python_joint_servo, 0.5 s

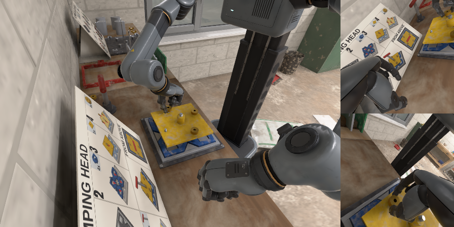R joints 81 6 -114 21 -43 99 21, 536 -7 866, 1 -1 -100, -100 -5 -1, 9, tips 17 29 124, 25 64 125, 6 45 64, -14 42 57. L joints 69 57 -101 43 -21 52 95, 687 327 915, 0 0 -100, -57 82 0, 24, tips 17 -19 124, 26 -74 125, 6 -44 75, -13 -41 66. Torso joints 696. Camera 906 402 1324, -51 -55 -66, -75 66 2
right.servo_j([1.406, 0.104, -1.994, 0.363, -0.744, 1.736, 0.367])
right.gripper.move(0.009)
right.move_thumb(0.017, 0.029, 0.124)
right.move_index(0.025, 0.064, 0.125)
right.move_middle(0.006, 0.045, 0.064)
right.move_ring(-0.014, 0.042, 0.057)
left.servo_j([1.213, 0.999, -1.757, 0.743, -0.372, 0.908, 1.651])
left.gripper.move(0.024)
left.move_thumb(0.017, -0.019, 0.124)
left.move_index(0.026, -0.074, 0.125)
left.move_middle(0.006, -0.044, 0.075)
left.move_ring(-0.013, -0.041, 0.066)
torso.move(0.696)

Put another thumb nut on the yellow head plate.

right.servo_j([1.342, 0.578, -1.810, 1.006, -0.592, 1.075, 1.269])
right.gripper.move(0.000)
right.move_thumb(0.021, 0.047, 0.118)
right.move_index(0.023, 0.046, 0.119)
right.move_middle(0.006, 0.044, 0.064)
right.move_ring(-0.013, 0.042, 0.057)
left.servo_j([1.211, 0.997, -1.756, 0.739, -0.370, 0.909, 1.649])
